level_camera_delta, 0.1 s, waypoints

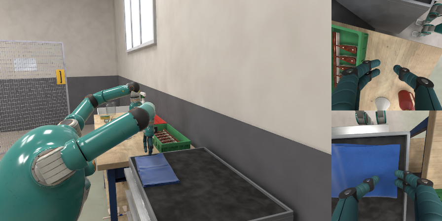R -98 457 1217, -2 100 1, -29 -2 96, 32, tips 0 -25 146, 12 24 146, -12 24 147. L -178 373 1459, 8 100 3, -88 8 -47, 28, tips 0 23 145, 12 -22 146, -12 -22 147. Camera 1469, 0 19 98, 100 2 0

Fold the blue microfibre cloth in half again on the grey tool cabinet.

R500499499501500500499t500501500i500500500m500500500 L500499499501500500499t500500500i500500500m500501500
